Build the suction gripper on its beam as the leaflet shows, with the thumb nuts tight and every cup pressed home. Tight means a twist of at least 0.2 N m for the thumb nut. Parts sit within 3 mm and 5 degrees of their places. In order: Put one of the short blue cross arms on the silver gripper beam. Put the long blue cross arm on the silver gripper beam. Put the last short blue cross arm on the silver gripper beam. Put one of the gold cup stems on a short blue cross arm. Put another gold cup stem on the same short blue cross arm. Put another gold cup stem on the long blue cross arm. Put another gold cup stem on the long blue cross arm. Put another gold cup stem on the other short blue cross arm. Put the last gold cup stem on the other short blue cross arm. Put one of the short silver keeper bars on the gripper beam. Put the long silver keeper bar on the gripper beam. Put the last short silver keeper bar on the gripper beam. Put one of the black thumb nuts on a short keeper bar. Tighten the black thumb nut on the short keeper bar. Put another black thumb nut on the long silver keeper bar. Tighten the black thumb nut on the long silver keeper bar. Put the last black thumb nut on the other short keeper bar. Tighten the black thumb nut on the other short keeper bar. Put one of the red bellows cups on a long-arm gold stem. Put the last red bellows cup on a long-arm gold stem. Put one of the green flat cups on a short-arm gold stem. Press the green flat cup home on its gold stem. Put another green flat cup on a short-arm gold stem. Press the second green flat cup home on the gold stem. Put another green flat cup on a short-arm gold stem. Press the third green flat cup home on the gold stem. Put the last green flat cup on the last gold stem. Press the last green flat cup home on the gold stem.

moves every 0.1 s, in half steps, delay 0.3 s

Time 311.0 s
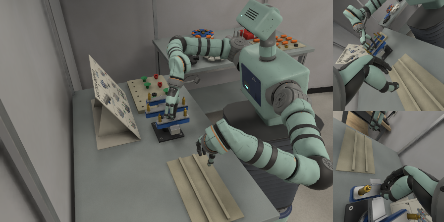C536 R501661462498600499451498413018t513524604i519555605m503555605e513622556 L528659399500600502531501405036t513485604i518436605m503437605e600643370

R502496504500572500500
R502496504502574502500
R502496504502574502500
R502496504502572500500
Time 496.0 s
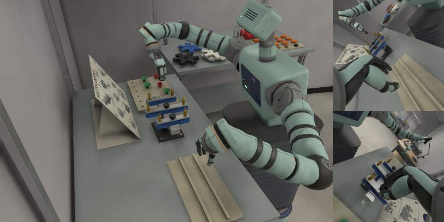C536 R489644509499600498542498409019t513522606i518554606m504554606e519617589 L528659399500600501531501405036t513485604i518436605m503437605e600644370

R499530480500494500500
R500534488
R502532498
R504524502
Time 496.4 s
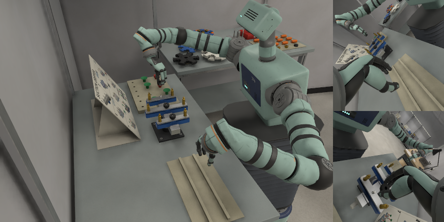C536 R488646501500600498558498419019t513522606i518554606m504554606e515621578 L528658399500600501531501405036t513485604i518436605m503437605e600644370

R502516502
R502512502
R502510504
R502504504
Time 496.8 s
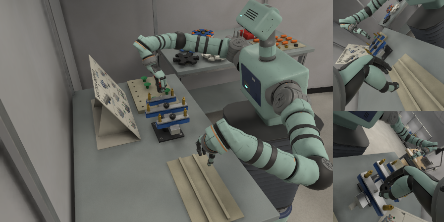C536 R488654499500600498559498419019t513522606i518554606m504554606e514626577 L528659399500600501531501405036t513485604i518436605m503437605e600644370

hold
hold
hold
hold
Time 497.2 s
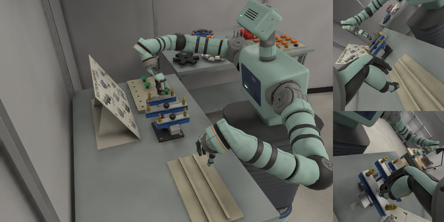C536 R488656499500600498559498419019t513522606i518554606m504554606e514627577 L528659399500600501531501405036t513485604i518436605m503437605e600644370

R502498504498500502500
R502500506
R504502508500500502500
R504502508
R504500506500500502500
R504500506
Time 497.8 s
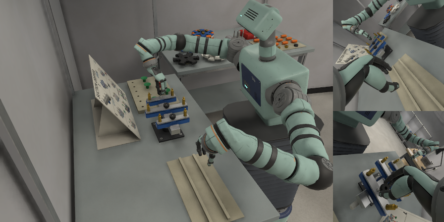C536 R488657500499600497559499419019t513522606i518554606m504554606e514628578 L528659399500600501531501405036t513485604i518436605m503437605e600644370

R504500504500500502500
R502498504
hold
hold
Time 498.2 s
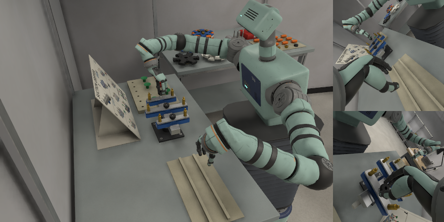C536 R489657500497600498559500419019t513522606i518554606m504554606e514628579 L528659399500600501531501405036t513485604i518436605m503437605e600644370

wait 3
R502498500500500502500
hold
R504498502502500502500
R504500502
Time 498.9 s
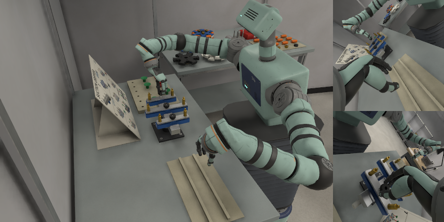C536 R489657500497600498559500419019t513522606i518554606m504554606e514628580 L528659399500600501531501405036t513485604i518436605m503437605e600644370

R502502502
R502502502
R502502502
hold
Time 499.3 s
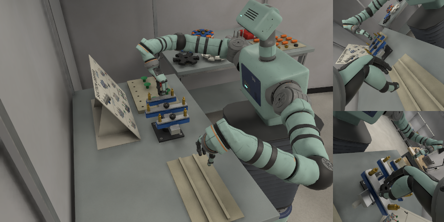C536 R489658500496600499559501419019t513522606i518554606m504554606e514628579 L528659399500600501531501405036t513485604i518436605m503437605e600644370

R502500502
hold
hold
hold
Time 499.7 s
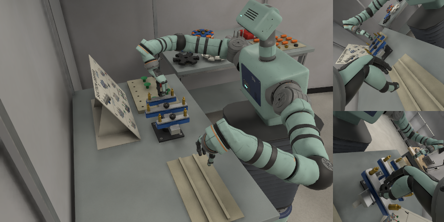C536 R489659500496600499559501419019t513522606i518554606m504554606e514629579 L528659399500600501531501405036t513485604i518436605m503437605e600644370

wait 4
R502496504
hold
hold
hold
R502500502
hold
R502500504
R502500504
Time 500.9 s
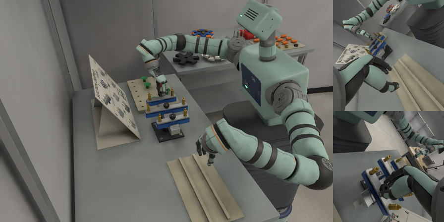C536 R489659500496600499559501419019t513522606i518554606m504554606e514629579 L528659399500600501531501405036t513485604i518436605m503437605e600644370

R502502502
hold
hold
hold
